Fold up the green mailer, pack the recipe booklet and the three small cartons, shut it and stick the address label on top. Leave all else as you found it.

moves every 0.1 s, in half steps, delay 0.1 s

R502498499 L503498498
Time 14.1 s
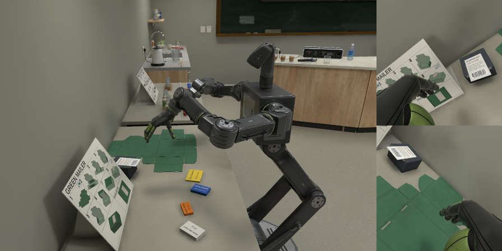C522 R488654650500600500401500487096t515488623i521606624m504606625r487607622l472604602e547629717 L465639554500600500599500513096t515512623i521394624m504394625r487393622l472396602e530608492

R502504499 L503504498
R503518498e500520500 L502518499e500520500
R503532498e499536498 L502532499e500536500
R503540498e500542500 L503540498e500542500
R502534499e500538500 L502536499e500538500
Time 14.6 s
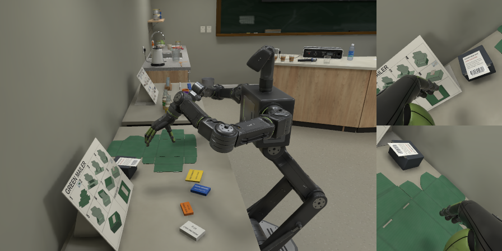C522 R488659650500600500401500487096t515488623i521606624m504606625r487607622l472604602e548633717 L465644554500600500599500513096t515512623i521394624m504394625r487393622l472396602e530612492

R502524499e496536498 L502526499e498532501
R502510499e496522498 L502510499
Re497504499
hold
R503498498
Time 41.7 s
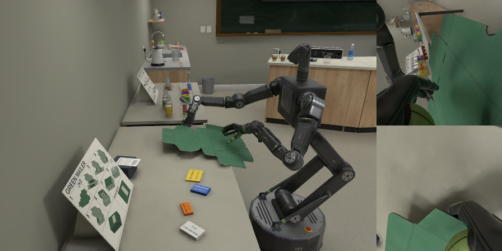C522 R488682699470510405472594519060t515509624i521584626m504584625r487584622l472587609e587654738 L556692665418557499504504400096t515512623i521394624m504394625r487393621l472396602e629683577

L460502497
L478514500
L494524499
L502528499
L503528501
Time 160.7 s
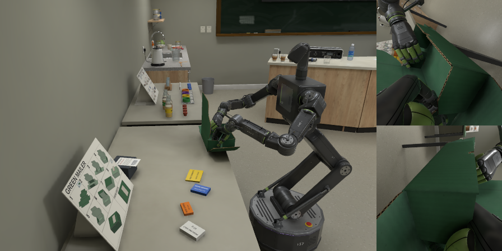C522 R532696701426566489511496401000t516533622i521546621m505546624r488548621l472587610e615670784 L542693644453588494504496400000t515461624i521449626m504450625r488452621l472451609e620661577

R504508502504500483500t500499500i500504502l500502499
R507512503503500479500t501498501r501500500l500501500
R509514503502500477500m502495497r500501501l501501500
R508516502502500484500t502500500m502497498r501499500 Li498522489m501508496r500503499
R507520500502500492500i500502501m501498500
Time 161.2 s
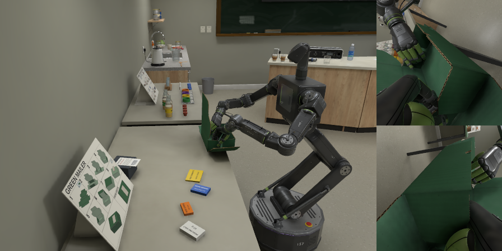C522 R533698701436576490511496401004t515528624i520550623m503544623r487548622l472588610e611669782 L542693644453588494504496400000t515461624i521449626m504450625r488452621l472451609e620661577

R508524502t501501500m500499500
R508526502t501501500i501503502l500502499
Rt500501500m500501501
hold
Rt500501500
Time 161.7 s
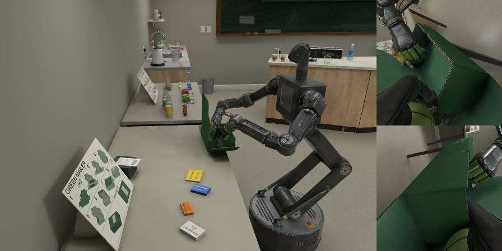C522 R533698701437577490511496401005t515526624i520548623m504544624r488546621l473587610e611669782 L542693644453588494504496400000t515461624i521449626m505450625r487452622l472451609e620661577

hold
Rt501504499i501502501m500499499
Rt502516495i500497498m500496497r500498499l500503499
Rt503528489i500490495m501493495r500497498l500502499
Rt503530487i500488494m501492495r500496498 Lt506465480m499509496r501504498
Rr501496498
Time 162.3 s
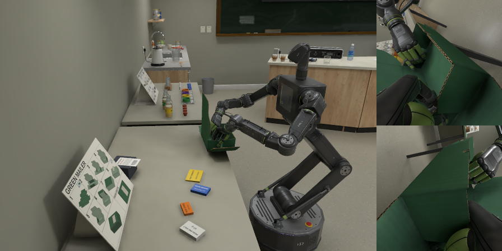C522 R533698700437577489511495401000t516533622i521545621m503545624r488546621l473586610e611669782 L542693643453588494504496400000t515461624i521449626m505450625r487451622l472451609e620661577

hold
Lm502507497
R506522506t505526488 Lt505473487i498517492m502505497r501503499
Rm500490494 Lt501490497i499506498m500502499r500501500
L503500501t500501500i500499500m499499500r500499500l500499500
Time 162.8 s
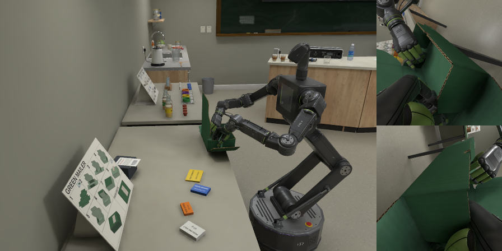C522 R534699701438578490511496401000t514534622i518546622m505546625r488546621l473586610e611669782 L542693643453588494504496400000t516461624i522449626m504450625r487451622l472451609e620661577

L507490500t500503500i500497500m499497500r500496500l500496500
L510474501t500504500i500495500m499495500r500497499l500495500
L513452499502500496500t500516500i500483499m499478501r500480499l499480501
L517436494506498494500t500521500i499478499m500478500r500477500l499475501
L520428480510496486500t500516500m502485499r500482500l500482500
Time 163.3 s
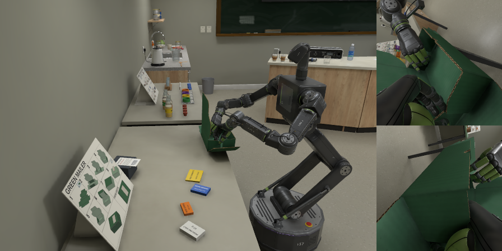C522 R534699701438578490511496401000t514534622i518546622m505546625r488546621l473586610e611669782 L545685643455589495505497400021t515472624i521437626m502435626r486439621l471438610e620659576

L523428461516496480500m502492499r501489500l501490499
L521444434516496477500l501494499
L520462413516496477500
L518472403517496479500
L518480398516496480500
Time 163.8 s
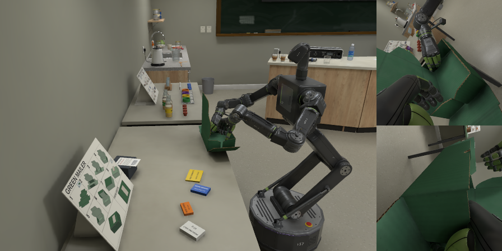C522 R534699701438578490511496401000t514534622i518546622m505546625r488546621l473586610e611669782 L551671626473596507509510401046t515484624i521423625m504423625r487423621l473421609e624652568

L519492400515496479500
L518504403513496480500
L517526408513498480500e519490485
L516546421512498482500e513500491
L510562446509496487500
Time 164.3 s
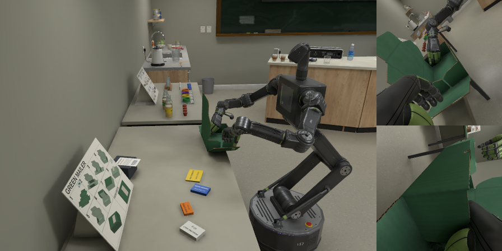C522 R534699701438578490511496401000t514534622i518546622m505546625r488546621l473586610e611669782 L556673599491597520515522404046t515484624i521423625m504423625r487423621l473421609e631649562

L504572473505498492500
L502562496501500494500
L500542507
L500520507
hold
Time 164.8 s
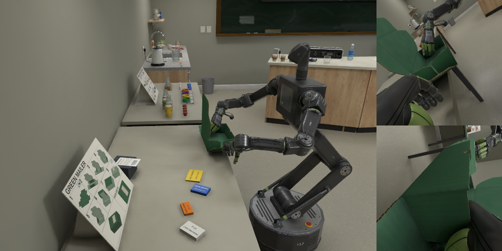C522 R534699701438578490511496401000t514534622i518546622m505546625r488546621l472586610e611669782 L557689594496597524518524405046t515484624i521423625m504423625r487423621l473421609e632654563

hold
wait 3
L500496504
hold
L502496503
hold
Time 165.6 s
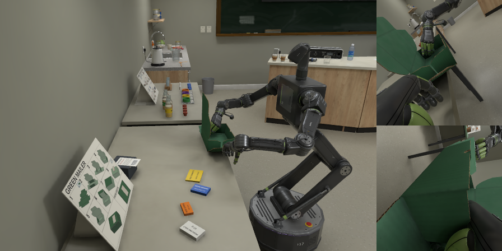C522 R534699701438578490511496401000t514534622i518546622m505546625r488546621l472586610e611669782 L557689595496597524518524405046t515484624i521423625m504423625r487423621l473421609e633654563

hold
L499490513t500505500i500494500m500494500r500494500l500494500
L498482523t500510500i500490500m500490500r500489500l500492500
L495470537501500502500
L493462548m500494500
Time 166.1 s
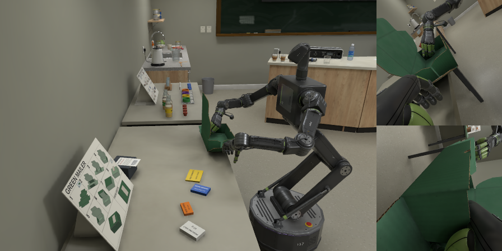C522 R534699701438578490511496401000t514534622i518546622m505546625r488546621l472586610e611669782 L557687597496597524518524405055t515488624i521418625m504418625r487417622l473415609e633654563

L493460555
L492462558m500498500
L492464558498502501500
L492466558497504499500e476488511
L491468560497504499500
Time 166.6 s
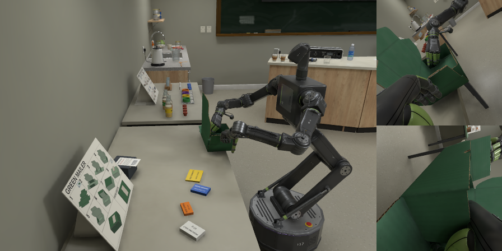C522 R534699701438578490511496401000t514534622i518546622m505546625r488546621l472587610e611669782 L555677611495597524517524404066t515494624i521413625m504412625r487412621l473413609e629653565

L490468561500504500500
L492476562500504500500
L492482565497504499500
L490492566496504500500
L490498566497504502500
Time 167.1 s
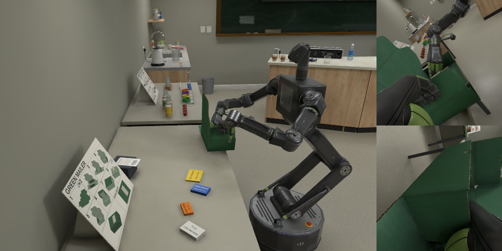C522 R534699701438578490511496401000t514534622i518546622m505546625r488546621l473587610e611669782 L553670627497597522513522403066t515494624i521413625m504413625r487412621l473413609e620652570

L487508565492504505500
L485518562487502509500
R506522506 L484530556483500514500
L484540549480498517500i500496500
L485552536481496519500i500495500
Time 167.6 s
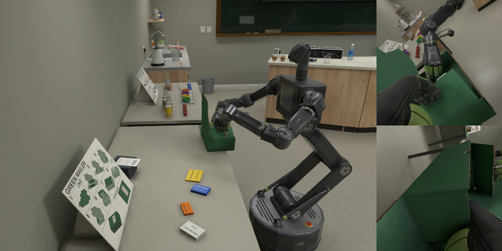C522 R534699701438578490511496401000t514534622i518546622m505546625r488546621l473587610e611669782 L549674643491599512510513401064t515494624i521416625m504413625r487412621l473413609e613653578

L487560520481498519500i500495501e503514505
L488560503480498520500i500496501m500501500
L486558490481496519500
L486552483486496516500i500501500
L487542480490496511500i500502500
